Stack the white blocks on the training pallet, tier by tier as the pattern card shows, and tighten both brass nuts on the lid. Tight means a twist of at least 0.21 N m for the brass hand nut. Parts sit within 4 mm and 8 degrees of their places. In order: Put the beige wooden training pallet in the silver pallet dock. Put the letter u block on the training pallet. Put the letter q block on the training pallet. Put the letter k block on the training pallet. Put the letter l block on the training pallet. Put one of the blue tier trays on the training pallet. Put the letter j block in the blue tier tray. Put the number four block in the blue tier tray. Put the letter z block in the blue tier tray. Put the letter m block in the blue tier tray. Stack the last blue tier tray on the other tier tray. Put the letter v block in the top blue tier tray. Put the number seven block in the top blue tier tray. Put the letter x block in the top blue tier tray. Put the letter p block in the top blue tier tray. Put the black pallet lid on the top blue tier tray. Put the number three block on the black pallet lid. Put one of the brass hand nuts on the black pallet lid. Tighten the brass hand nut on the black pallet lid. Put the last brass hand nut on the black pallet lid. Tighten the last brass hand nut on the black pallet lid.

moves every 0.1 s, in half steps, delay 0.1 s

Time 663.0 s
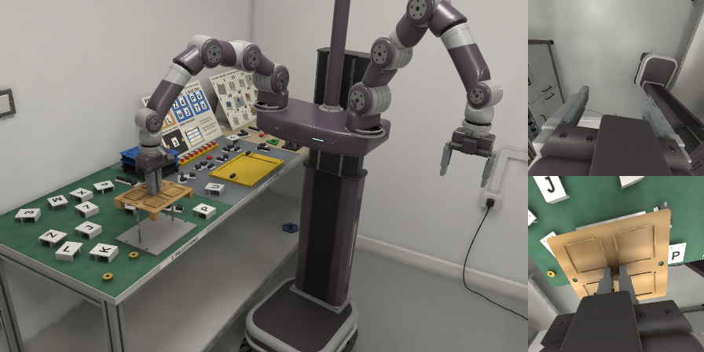C526 R418668560500600500551500586014e455565597 L636629520500600500419500559094e606525562

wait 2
R501500502
hold
R500502502
R500502502
R499502504
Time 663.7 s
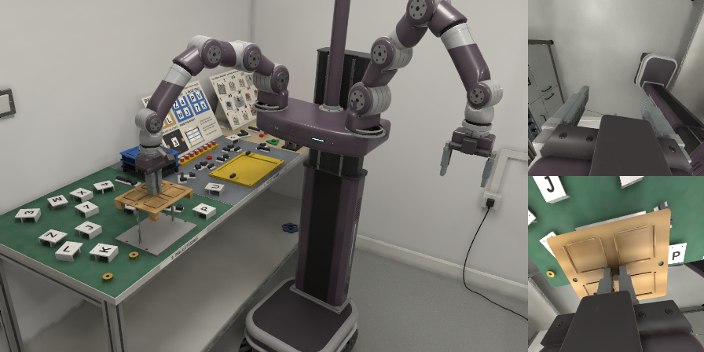C526 R418669560500600500551500586014e455565597 L636629520500600500419500559094e606525562

R501502504
R501504502
R500504502
R500502502
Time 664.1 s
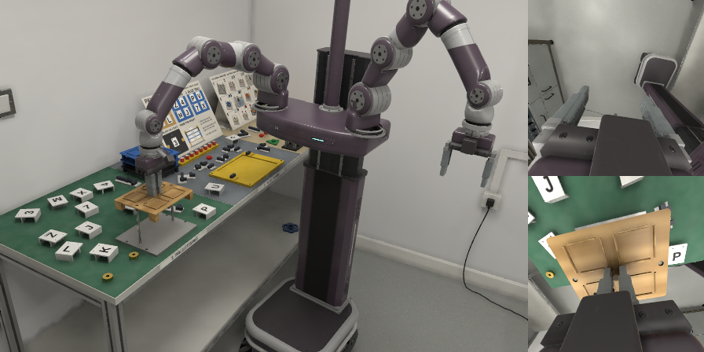C526 R418670560500600500551500586014e455566597 L636629520500600500419500559094e606525562

R500502502
R501504502
R501504502
R501506502
